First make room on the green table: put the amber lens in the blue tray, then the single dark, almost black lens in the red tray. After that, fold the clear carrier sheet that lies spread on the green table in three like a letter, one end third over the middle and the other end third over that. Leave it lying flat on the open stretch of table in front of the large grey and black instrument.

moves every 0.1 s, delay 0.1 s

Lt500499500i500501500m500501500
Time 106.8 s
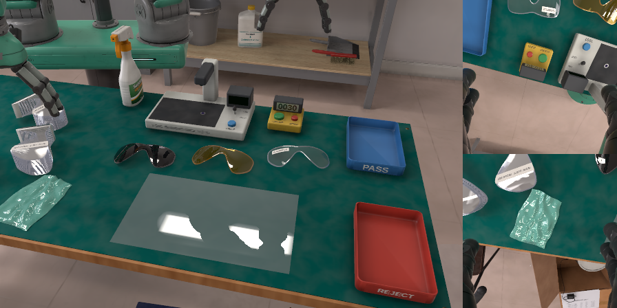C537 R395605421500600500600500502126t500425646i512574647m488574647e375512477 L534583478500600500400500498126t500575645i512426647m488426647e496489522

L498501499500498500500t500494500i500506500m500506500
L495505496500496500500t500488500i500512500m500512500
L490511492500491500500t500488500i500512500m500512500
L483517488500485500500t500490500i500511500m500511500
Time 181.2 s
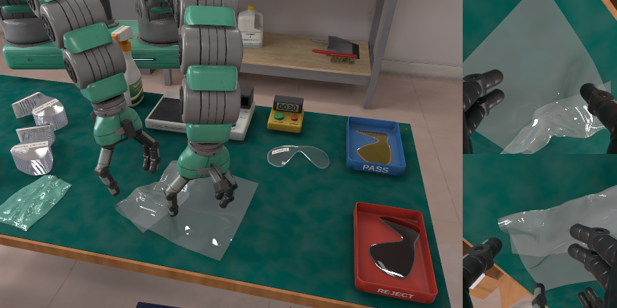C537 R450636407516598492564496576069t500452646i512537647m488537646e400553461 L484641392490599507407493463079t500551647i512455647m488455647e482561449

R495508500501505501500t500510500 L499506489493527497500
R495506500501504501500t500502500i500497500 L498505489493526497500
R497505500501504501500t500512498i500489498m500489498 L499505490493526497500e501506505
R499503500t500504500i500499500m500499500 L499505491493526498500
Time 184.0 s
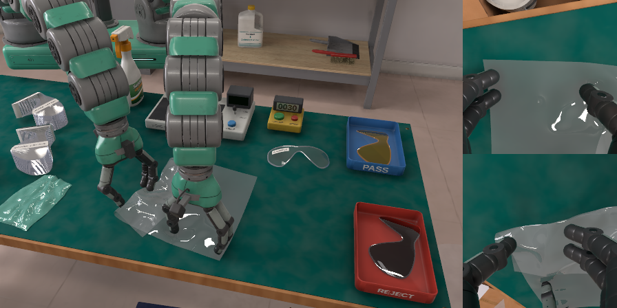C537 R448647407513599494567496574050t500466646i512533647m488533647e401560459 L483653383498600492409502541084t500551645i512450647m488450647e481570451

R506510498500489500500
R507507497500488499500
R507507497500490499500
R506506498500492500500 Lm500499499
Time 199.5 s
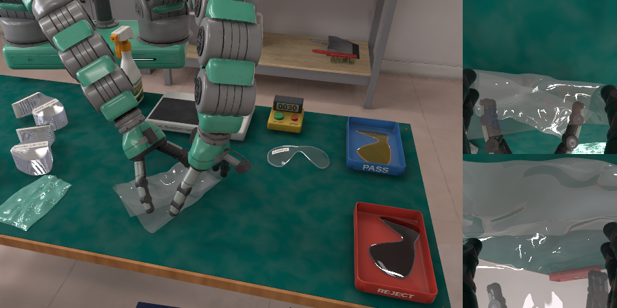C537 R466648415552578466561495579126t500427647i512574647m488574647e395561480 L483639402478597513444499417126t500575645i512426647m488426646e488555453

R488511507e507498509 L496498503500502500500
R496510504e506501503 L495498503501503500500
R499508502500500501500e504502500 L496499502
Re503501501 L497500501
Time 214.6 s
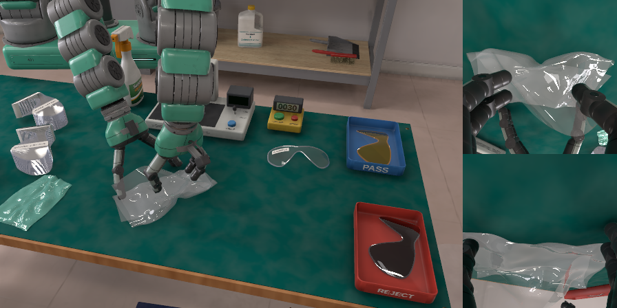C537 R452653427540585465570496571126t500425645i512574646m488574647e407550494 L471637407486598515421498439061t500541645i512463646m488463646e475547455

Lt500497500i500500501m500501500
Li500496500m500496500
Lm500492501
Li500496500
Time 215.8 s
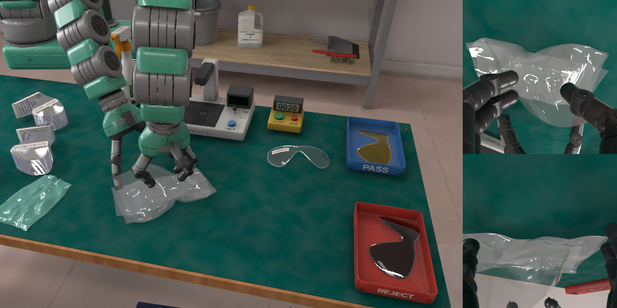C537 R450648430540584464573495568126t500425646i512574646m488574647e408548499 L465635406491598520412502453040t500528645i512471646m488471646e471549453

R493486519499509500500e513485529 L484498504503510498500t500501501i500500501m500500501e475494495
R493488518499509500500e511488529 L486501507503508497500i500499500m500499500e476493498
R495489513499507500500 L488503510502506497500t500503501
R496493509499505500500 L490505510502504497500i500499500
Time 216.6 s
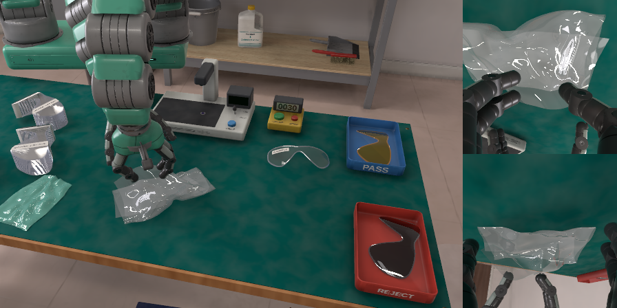C537 R447641439535583456582495556126t500425646i512574646m488574647e414542516 L456638412500597526406509468040t500529646i512472646m488472646e456546452

L496509506500498500500
L497510506500498500500
L498509505499498500500
L498509503
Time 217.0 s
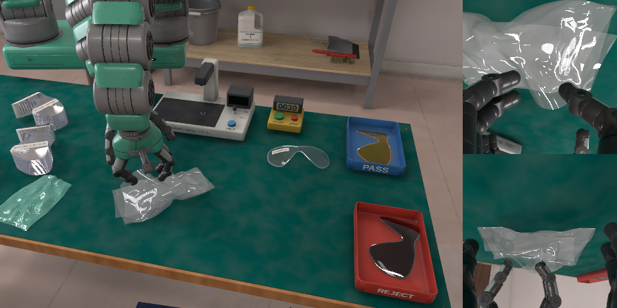C537 R447641439535583456582495556126t500425646i512574646m488574647e414541517 L454642414499597526407509465040t500529646i512472647m488472646e455546453

L498509503499499501500
L498509504500498501500
L499508503
L499506502
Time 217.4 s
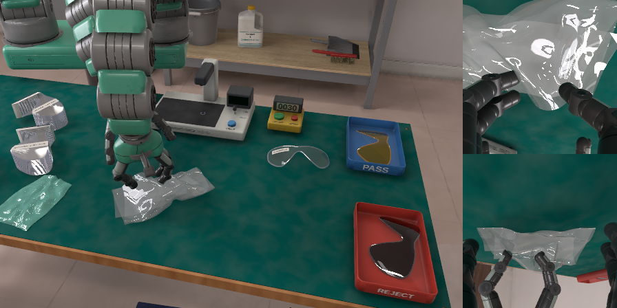C537 R447641439535583456582495556126t500425646i512574646m488574647e414541517 L453646416498597525407507463040t500529646i512472647m488472646e454547453

hold
L500501500499500500500
hold
hold
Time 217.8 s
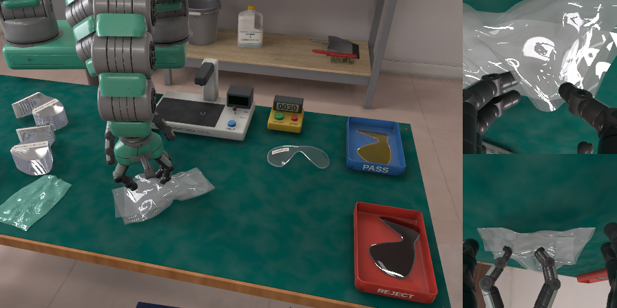C537 R447641439535583456582495556126t500425646i512574646m488574647e414541517 L453647416498597524407507463040t500529646i512472647m488472646e454547453

hold
L500494499t500504500i500496500m500497500
L501488498t500510500i500491500m500491500
L502481497t500515500i500486500m500486500
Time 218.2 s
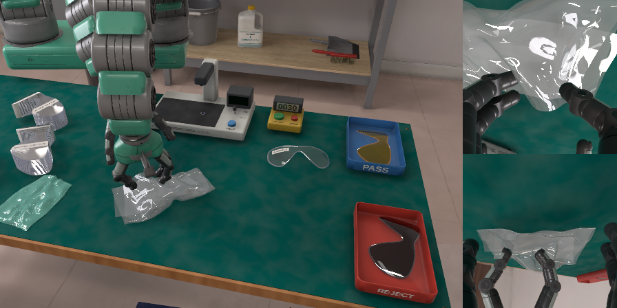C537 R447641439535583456582495556126t500425646i512574646m488574647e414541517 L453645416498597524407507463043t500531646i512470647m488471646e454546453

R499500499 L503477496t500517500i500482500m500482500
R495499496501501500500 L503475496t500518500i500481500m500481500
R490497493501501501500 L504475498t500518500i500481500m500481500
R485495490502502501500 L510476500500499500500t500518500i500481500m500481500
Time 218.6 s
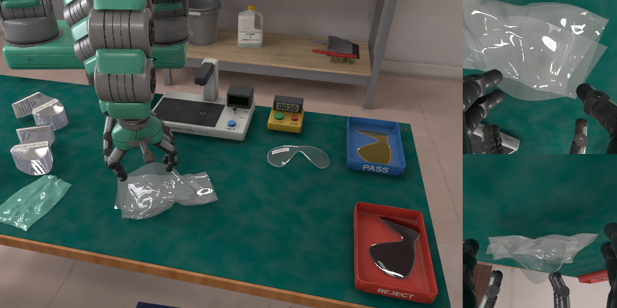C537 R445640438534583456583495556126t500425646i512574646m488574647e413541516 L454636414498597524407507463083t500551646i512450647m488450647e455542454

R482493487502502501500 L517479504499498500500t500518499i500483500m500484500
R480493485502502501500 L525487510499497500500t500514500i500488500m500488500
R480493485501502501500 L530495515498497499500i500490499m500490499
R481493485502502502500 L532500517498496499500t500505500m500494500
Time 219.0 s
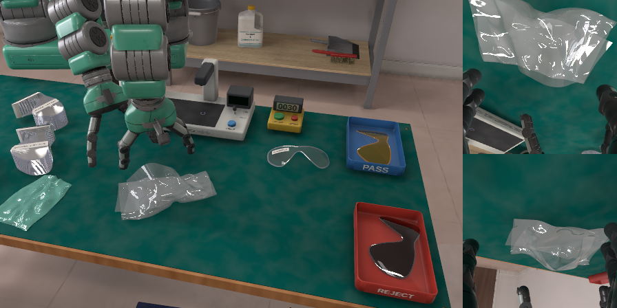C537 R438638432532585458584495553126t500425646i512574646m488574647e409538510 L463629417497597522409506460124t500572646i512430647m488431647e458535458

R483493484503502502500 L532500518498496499500i500497500
R485494481504501503500 L533501518498496499500
R487495479505500505500 L534500518498496499500
R492496477506499506500 L533501518498496499500
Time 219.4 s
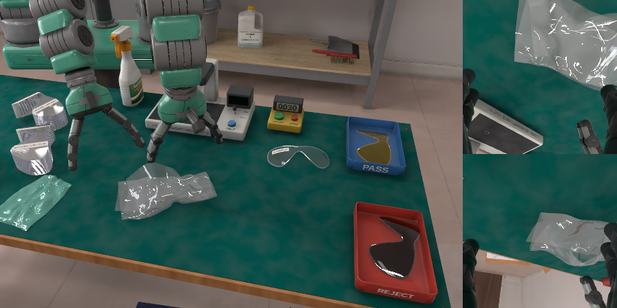C537 R431635425527588461586496551126t500425646i512574646m488574647e403535503 L476629425497598519411506454126t500575646i512426647m488426647e465529464

R494498476507499507500e480503463 L531501517498497498500
R498500475508498507500e478504455 L526506516499497498500
R500499474508498507500e478507452 L521511513499497498500
R500499475508498506500e480512453 L512513508
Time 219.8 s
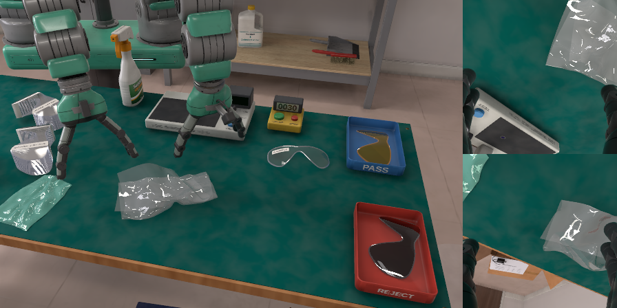C537 R429634415516594471585502552126t500425646i512574646m488574647e396537489 L488631432498599516414506450126t500575646i512426647m488426647e472526470

R501499476508498506500e485515455 L504512505501500498500
R501500479507498505500e490518461 L500509502
R500501482505498504500
R499501487503499503500 L500501500
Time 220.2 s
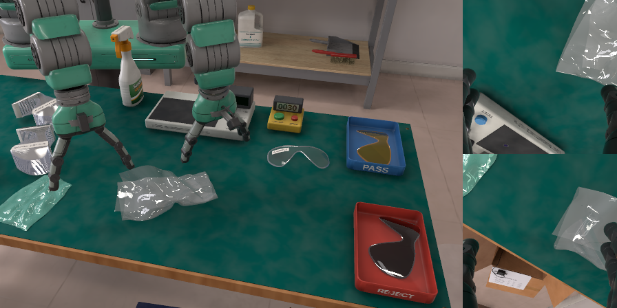C537 R429634406508598481584504554126t500425646i512574646m488574647e390543470 L490635434500599516414508449126t500575646i512426647m488426647e473528469

hold
R500500499
hold
R500500500
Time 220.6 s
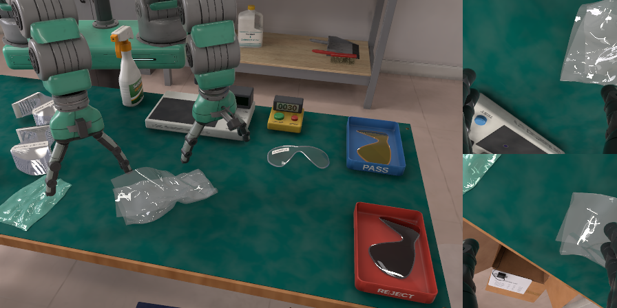C537 R429634404506598483583505555126t500425646i512574646m488574647e389547465 L490635434500599516414508449126t500575646i512426647m488426647e473528469

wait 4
Rt500495497i500505498m500504498
Rt500486491i500514492m500514492
Rt500478484i500523486m500523486
Rt500478483i500523485m500524484
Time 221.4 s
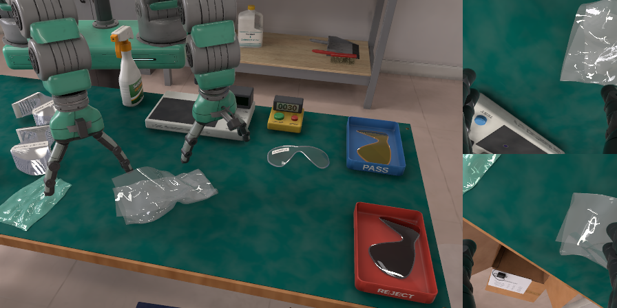C537 R429634404506598483583505555126t500420643i512579644m488578645e389547465 L490635434500599516414508449126t500575646i512426647m488426647e473528469

Rt500485487i500517488
hold
Ri500503497m500503497
hold
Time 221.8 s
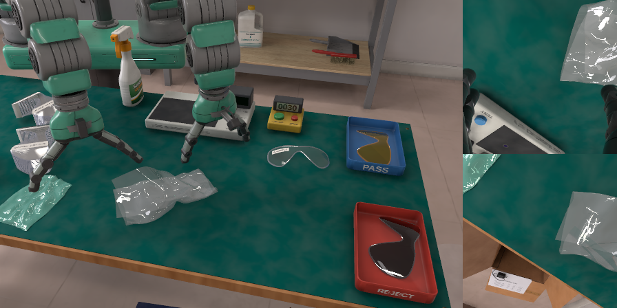C537 R429634404506598483583505555126t500399626i512601630m488601630e389547465 L490635434500599516414508449126t500575646i512426647m488426647e473528469

hold
hold
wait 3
R503497502499502499500t500504504i500495503m500495503 L501501495t500496500i500504500m500504500
R506494504498505497500t500510509i500489507m500489507 L502501489499502500500t500490500i500510500m500510500
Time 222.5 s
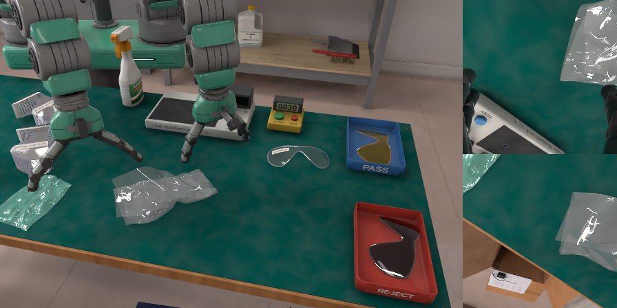C537 R429634404506598482583505555126t500398626i512601629m488602629e389547465 L490635433500599516414508449126t500575646i512426647m488426647e473528469

R509490506497508495500t500512510i500487508m500487508 L503502483499503501500t500489500i500511500m500511500
R511488507495509494500t500512510i500488508m500487508 L503503478498504501500t500490499i500510499m500510499
R512488508495510494500t500512509i500489507m500489507 L504504476498505501500t500492499i500510499m500510499
R514486507495510493500t500512508i500488508m500488508 L504504477499505501500t500494500i500511500m500511500
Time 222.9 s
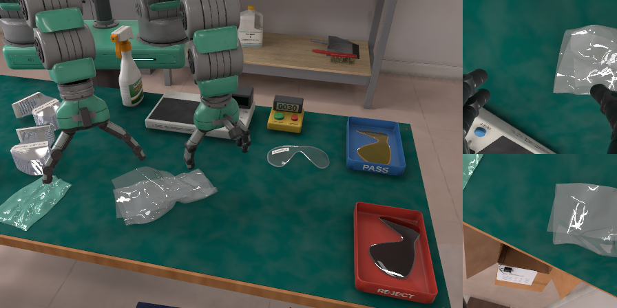C537 R433630407511596476589501545126t500411637i512588638m488588638e392541471 L491636425500599515412507453105t500562646i512440647m488440647e475531466

R516490508495509494500t500513507i500488507m500489507 L504503475498504501500t500494500i500512500m500512500
R519490506495507495500t500512505i500489506m500489506 L504504475498504502500t500494500i500505500m500505500
R521496505496504497500t500509503i500488503m500489503 L504504476498505502500t500493500i500505500m500505500
R523499503496501498500i500489501m500489501 L504504476498505501500t500492500i500504500m500504500
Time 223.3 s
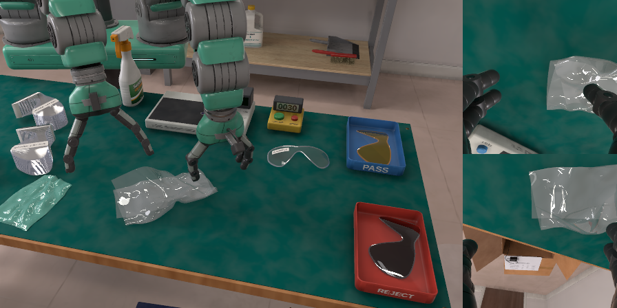C537 R440625409516593468594496534126t500426645i512574646m488575646e397535480 L493638415498599514409504459087t500555646i512450647m488451647e479538460

R524501503496500498500t500503500i500488500m500489500 L504503475498505501500t500501500i500503500m500503500
R524501503497500498500t500504500i500490500m500489500 L503505476498505501500t500490501i500512500m500511500e511524489
R524501503497500498500t500507500i500496500m500494500 L504503475497504501500t500499500i500501500m500501500e511525490
R525501502496500498500t500510500i500497500m500496500 L504505477498504502500t500496500
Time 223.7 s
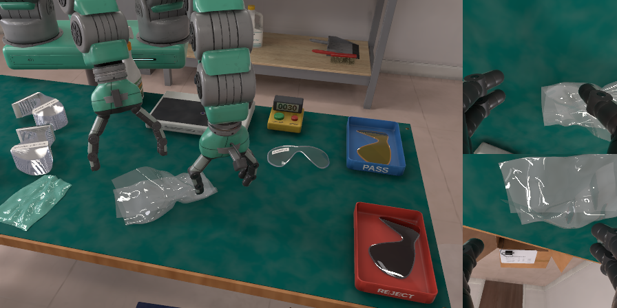C537 R450625411518591463594495534112t500432646i512560647m488561646e402537483 L495639405498599511406502466074t500548646i512458647m488457647e483547455

R524501501496500498500t500506502i500494501m500494501 L503503480498504501500t500500499i500496500
R524501501496500498500t500498500i500498500m500498501 L502504487499503501500
R521503501t500501499m500499500 L501501493
R517507500498500499500t500503498
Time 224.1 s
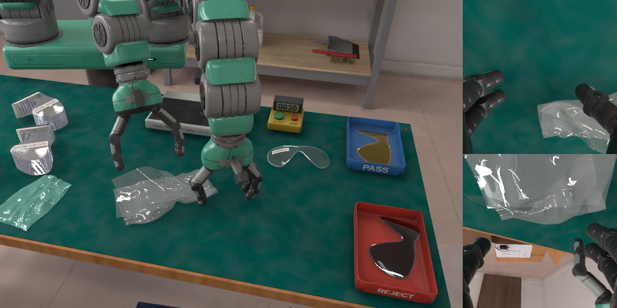C537 R460626411520589459594495534103t500437647i512557647m488557647e407541484 L497640397497599510405500470075t500547645i512455647m488455647e486558451

R510510499499501499500t500507500i500495500m500495500
R506510499t500517501i500487501m500487501
R503506499t500501500i500501500m500502500
Rt500496499
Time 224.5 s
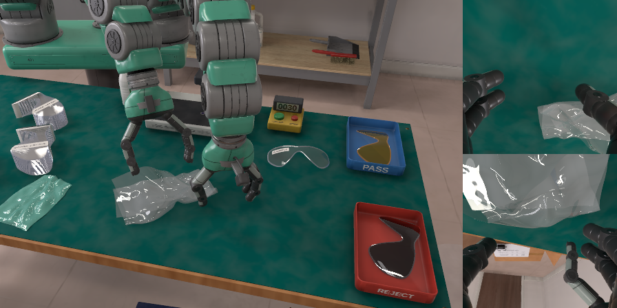C537 R464630411520588458594495533085t500448647i512550647m488550647e409545483 L496640397497599510405500470075t500546645i512455647m488455647e486558451

Rt500492499i500508499m500508499
hold
R500500500
R500504500
R499510501499501499500
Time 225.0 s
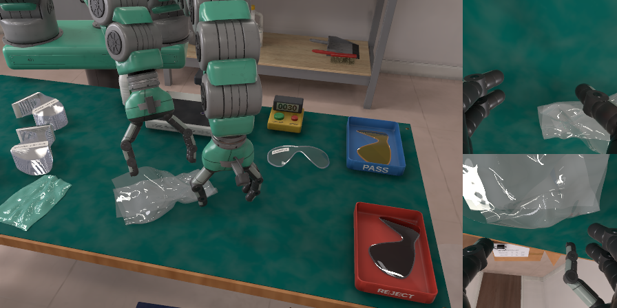C537 R464630411520588457594494533099t500441646i512558647m488558647e409545483 L496640397497599510405500470075t500546645i512455647m488455647e486558451

R499514502499501498500
R498515504
R498513505499501500500
R499511506498501500500
